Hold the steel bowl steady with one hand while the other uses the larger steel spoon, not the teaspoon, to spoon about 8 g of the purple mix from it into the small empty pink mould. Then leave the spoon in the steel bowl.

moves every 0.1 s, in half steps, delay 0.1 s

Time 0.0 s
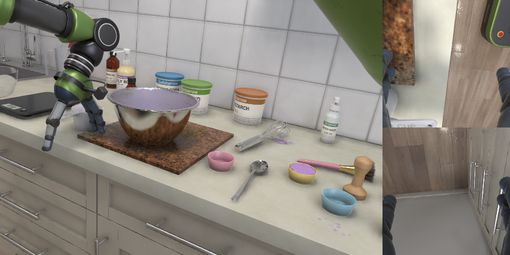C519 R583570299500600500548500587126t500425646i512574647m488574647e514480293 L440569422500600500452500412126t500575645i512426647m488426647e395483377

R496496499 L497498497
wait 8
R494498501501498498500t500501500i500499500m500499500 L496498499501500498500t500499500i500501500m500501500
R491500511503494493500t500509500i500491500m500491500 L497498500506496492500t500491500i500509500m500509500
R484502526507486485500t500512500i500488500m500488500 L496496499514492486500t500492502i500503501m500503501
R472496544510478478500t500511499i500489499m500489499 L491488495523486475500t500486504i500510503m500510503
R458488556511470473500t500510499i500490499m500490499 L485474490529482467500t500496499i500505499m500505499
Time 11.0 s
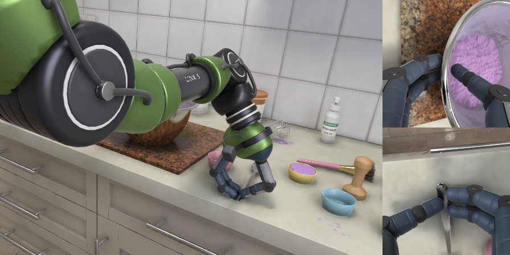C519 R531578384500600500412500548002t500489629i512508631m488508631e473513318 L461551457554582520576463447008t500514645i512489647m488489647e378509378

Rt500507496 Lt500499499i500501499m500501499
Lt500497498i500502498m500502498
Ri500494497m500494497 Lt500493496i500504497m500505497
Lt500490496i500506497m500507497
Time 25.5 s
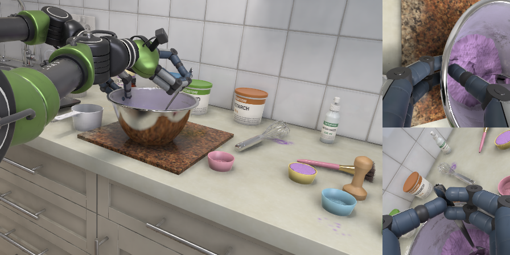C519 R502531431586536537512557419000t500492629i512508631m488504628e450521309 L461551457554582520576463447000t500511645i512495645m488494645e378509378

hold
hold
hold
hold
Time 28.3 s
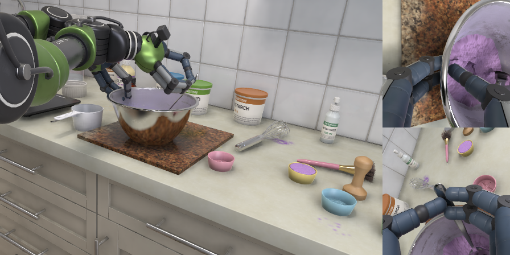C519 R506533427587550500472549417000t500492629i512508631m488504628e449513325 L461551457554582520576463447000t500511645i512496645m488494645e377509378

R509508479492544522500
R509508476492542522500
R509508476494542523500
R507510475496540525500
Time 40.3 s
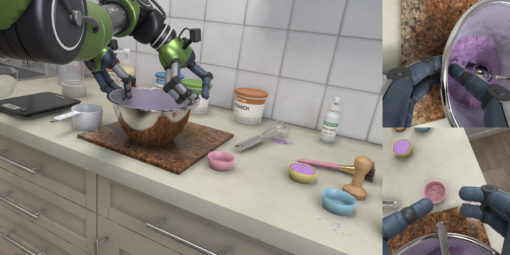C519 R510540415553574458436502424029t500476630i512522630m488523631e457501339 L461551457554582520576463447000t500511645i512496645m488495646e377509378

hold
hold
hold
hold
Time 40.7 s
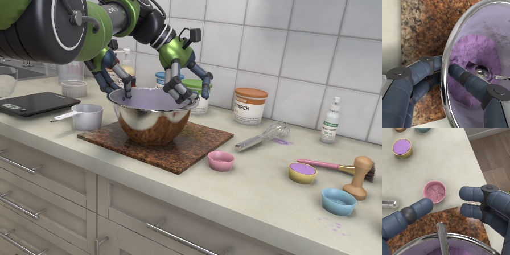C519 R510540415553574458436502424029t500476630i512522630m488523631e457501339 L461551457554582520576463447000t500511645i512496645m488495646e377509378

hold
hold
hold
hold
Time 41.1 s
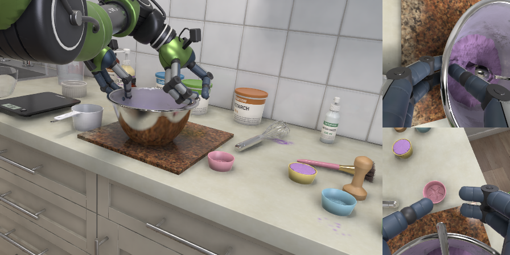C519 R510540415553574458436502424029t500476630i512522630m488523631e457501339 L461551457554582520576463447000t500511645i512496645m488495646e377509378

hold
hold
hold
hold
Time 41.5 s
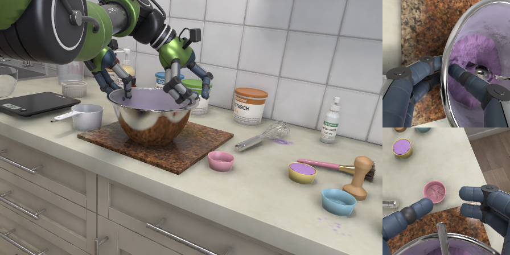C519 R510540415553574458436502424029t500476630i512522630m488523631e457501339 L461551457554582520576463447000t500511645i512496645m488495646e377509378

hold
hold
hold
hold
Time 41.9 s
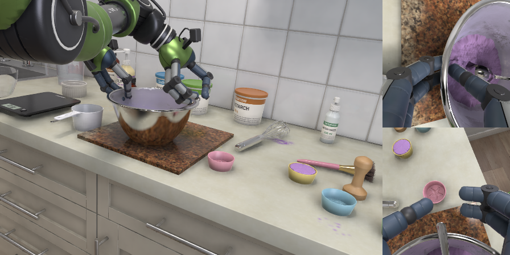C519 R510540415553574458436502424029t500476630i512522630m488523631e457501339 L461551457554582520576463447000t500511645i512496645m488495646e377509378

hold
hold
hold
hold
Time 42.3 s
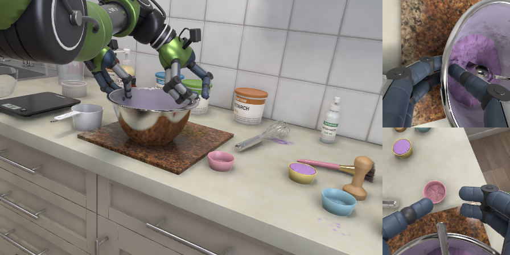C519 R510540415553574458436502424029t500476630i512522630m488523631e457501339 L461551457554582520576463447000t500511645i512496645m488495646e377509378

hold
hold
hold
hold
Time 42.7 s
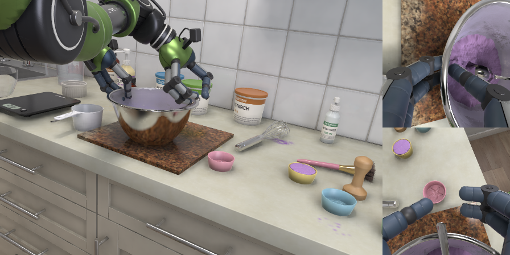C519 R510540415553574458436502424029t500476630i512522630m488523631e457501339 L461551457554582520576463447000t500511645i512496645m488495646e377509378

hold
hold
hold
hold
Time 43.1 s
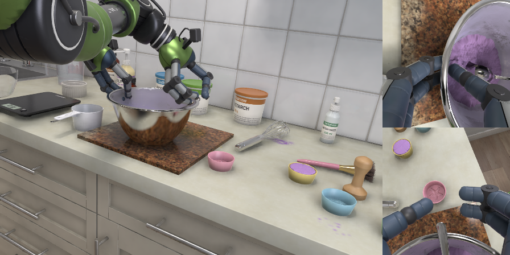C519 R510540415553574458436502424029t500476630i512522630m488523631e457501339 L461551457554582520576463447000t500511645i512496645m488495646e377509378

hold
hold
hold
hold
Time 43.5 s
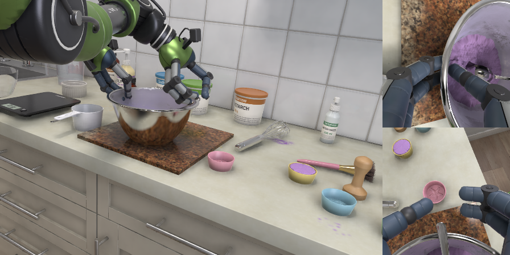C519 R510540415553574458436502424029t500476630i512522630m488523631e457501339 L461551457554582520576463447000t500511645i512496645m488495646e377509378

hold
R496500502500500503500m500499500
R491500508502500504500t500501499
R482502519504498508500t500501500i500499501m500499500
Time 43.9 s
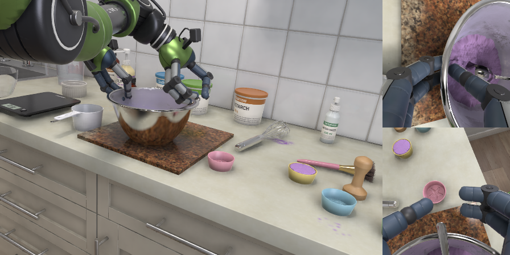C519 R510540415553574458436502424029t500476630i512522630m488523631e457501339 L461551457554582520576463447000t500511645i512496645m488495646e377509378

R476504527505498509500i500500501
R472508531507496511500t500502499i500498499m500498499
R471512533507496511500t500501500i500499500m500499500
R476516530507496511500t500503499i500498499m500498499
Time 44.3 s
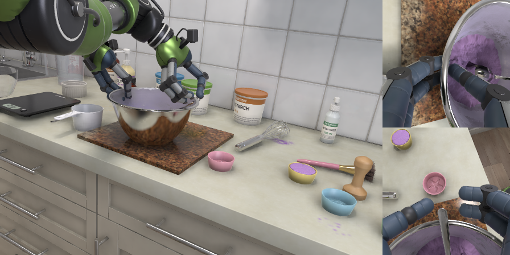C519 R507541419550577460436501423027t500477629i512522631m488522631e456499342 L461551457554582520576463447000t500511645i512496645m488495646e377509378

R481520523504498511500t500501500i500498500m500498500
R487518516505498509500t500502499
R491514511t500500501i500500501m500500501 Li500504499m500508496
R495510503i500499500m500500501
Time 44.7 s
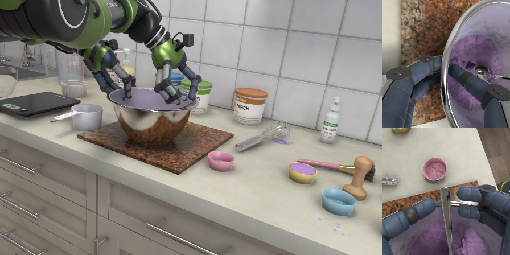C519 R503544424546580463437500422023t500479629i512520630m488520630e456496345 L461551457554582520576463447000t500511645i512496645m488495646e377509378

hold
Rm500499500
hold
hold
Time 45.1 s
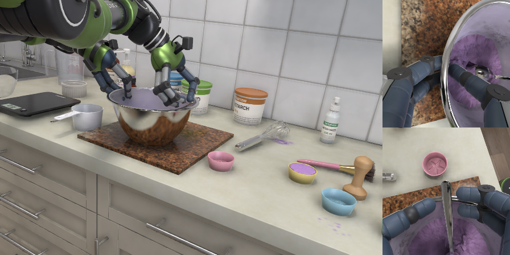C519 R503545425545582464438500422023t500479630i512519630m488520631e456495345 L461551457554582520576463447000t500511645i512496645m488495646e377509378

hold
hold
hold
hold
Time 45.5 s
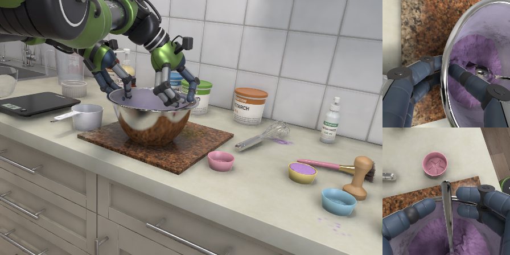C519 R503545425545582464438500422023t500479630i512519630m488519631e456495345 L461551457554582520576463447000t500511645i512496645m488495646e377509378

hold
hold
hold
hold
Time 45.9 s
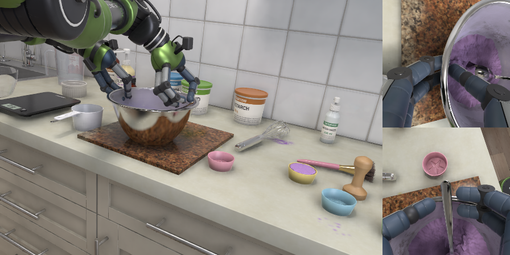C519 R503545425545582464438500422023t500479630i512519630m488519631e456495345 L461551457554582520576463447000t500511645i512496645m488495646e377509378

hold
hold
hold
hold
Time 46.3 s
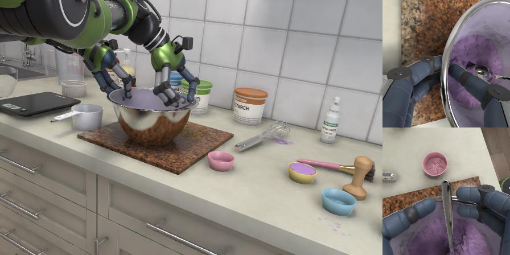C519 R503545425545582464438500422023t500479630i512519630m488519631e456495345 L461551457554582520576463447000t500511645i512496645m488495646e377509378

hold
hold
R503500497
R503502497
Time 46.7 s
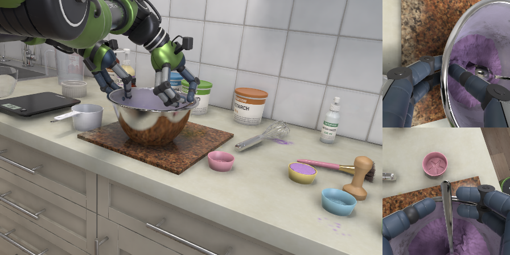C519 R503545425545582464438500422023t500479630i512519630m488519631e456495345 L461551457554582520576463447000t500511645i512496645m488495646e377509378

R504504495
R504504495
R503504493
R502504494
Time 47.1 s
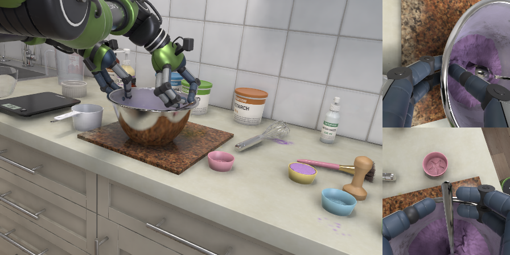C519 R503546425545582464438500422023t500479630i512519630m488519631e456495345 L461551457554582520576463447000t500511645i512496645m488495646e377509378

R502504494 Li500505498m500507497
R502504494
R502504494m500501500
R500498497
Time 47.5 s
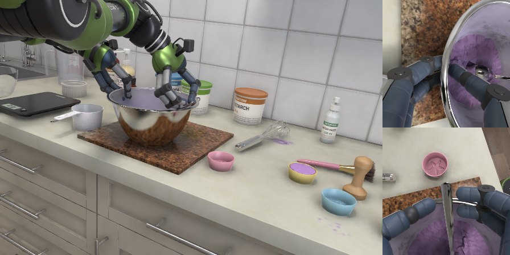C519 R503546425545582464438500422023t500479630i512519630m488519630e456496345 L461551457554582520576463447000t500511645i512496645m488495646e377509378

hold
hold
Rm500501501
hold
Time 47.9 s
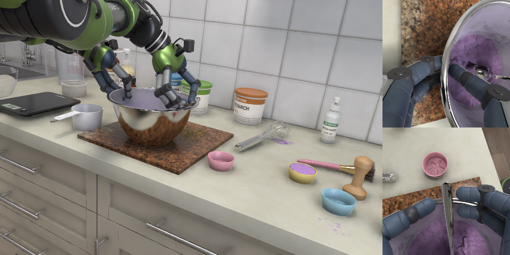C519 R503546425545582464438500422023t500479630i512519630m488519630e456496345 L461551457554582520576463447000t500511645i512496645m488495646e377509378

Rm500501501
hold
Rm500501501
Rt500505500i500495501m500496501
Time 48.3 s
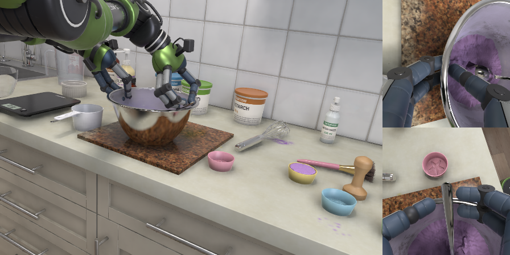C519 R503546425545582464438500422023t500479630i512519630m488519630e456496345 L461551457554582520576463447000t500511645i512496645m488495646e377509378

Ri500495500m500495500
R500498497t500506500i500495500m500495500
Rt500506500i500495500m500495500
Rt500505500i500495500m500495500
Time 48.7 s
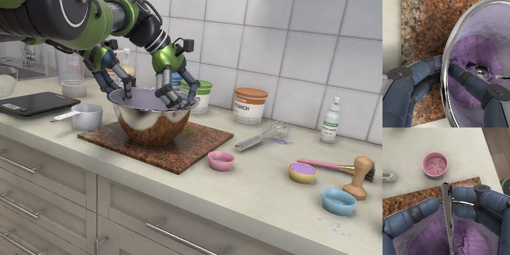C519 R503546425545582464438500422014t500484630i512515631m488515631e456496345 L461551457554582520576463447000t500511645i512496645m488495646e377509378

Rt500506500i500495500m500495500
Rt500506500i500495500m500495500
Rt500506500i500495500m500495500
Rt500502499i500499499m500499500
